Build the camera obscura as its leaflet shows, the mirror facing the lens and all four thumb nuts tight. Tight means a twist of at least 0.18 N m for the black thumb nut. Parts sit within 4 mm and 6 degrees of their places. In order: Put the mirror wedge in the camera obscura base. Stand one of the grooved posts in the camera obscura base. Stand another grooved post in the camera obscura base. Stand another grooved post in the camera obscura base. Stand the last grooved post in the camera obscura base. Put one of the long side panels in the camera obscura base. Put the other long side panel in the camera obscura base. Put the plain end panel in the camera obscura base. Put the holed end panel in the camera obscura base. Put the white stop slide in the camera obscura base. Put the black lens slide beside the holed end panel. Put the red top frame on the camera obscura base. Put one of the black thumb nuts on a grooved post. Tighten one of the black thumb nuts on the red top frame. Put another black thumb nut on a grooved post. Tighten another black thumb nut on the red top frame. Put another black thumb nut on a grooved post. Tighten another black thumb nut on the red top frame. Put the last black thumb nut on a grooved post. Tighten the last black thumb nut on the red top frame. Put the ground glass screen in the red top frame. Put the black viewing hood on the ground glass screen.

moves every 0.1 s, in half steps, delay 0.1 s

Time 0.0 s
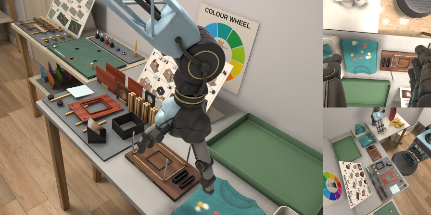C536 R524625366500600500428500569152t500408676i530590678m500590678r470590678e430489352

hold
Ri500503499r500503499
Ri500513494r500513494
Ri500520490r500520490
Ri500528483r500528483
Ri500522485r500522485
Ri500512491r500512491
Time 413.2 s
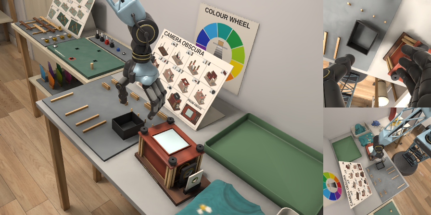C536 R495651457501600500589499454099t500438676i530560678m500560678r470560678e421496434

R464572539500554500500e504540558
R479568524502538501500e512536544
R490548509502518501500e515528526
R497524501e511514509
R500508500501502498500e504502500
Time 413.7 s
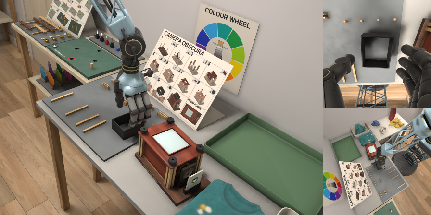C536 R487668465500600500563500422099t500438676i530560678m500560678r470560678e422505448

hold
hold
R500512500
R497526501502498501500
R498538499
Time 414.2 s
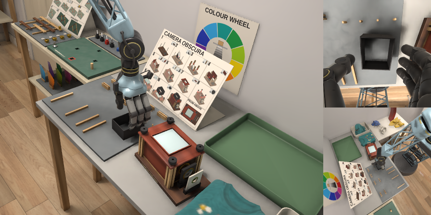C536 R487670465500600500562500422099t500438676i530560678m500560678r470560678e424507448

R499544497
R499538497500500500500
R498528499
R500512500
hold
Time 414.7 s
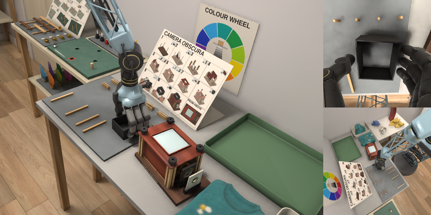C536 R487679465500600500563500422099t500438676i530560678m500560678r470560678e428511450

hold
Rt500504500i500498500m500499500r500498500
Rt500507500i500495500m500495500r500495500
Rt500510500i500491500m500492500r500492500
Rt500510500i500489500m500489500r500489500
Ri500489500m500488500r500489500
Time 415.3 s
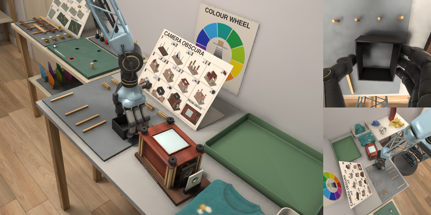C536 R487680465500600500563500422084t500446676i530552678m500553678r470553678e429511450

Rt500494500i500499500m500495500r500495500
Rt500505500i500498500m500499500r500499500
Rt500519498i500493499m500494499r500494499
Rt500532495i500486499m500489499r500488499
Rt500532494i500484498m500485498r500485498
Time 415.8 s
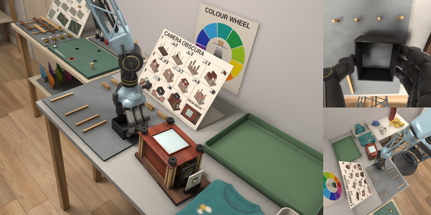C536 R487680465500600500563500422078t500448676i530550678m500550678r470550678e429511450

Rt500533493i500481498m500482498r500482498
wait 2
R503478499500496500500
R503452497500490500500
R506418492498472499500
R511396485497452501500
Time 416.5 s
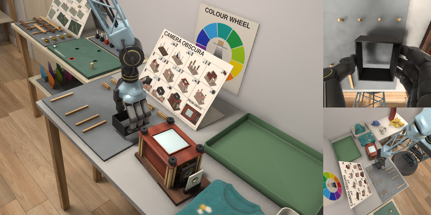C536 R488670464500600500571500429078t500449676i530550678m500550678r470550678e424505446

R524392475496440500500
R536400461496436500500
R547416451496434500500
R553430442498434499500
R560448434498434499500
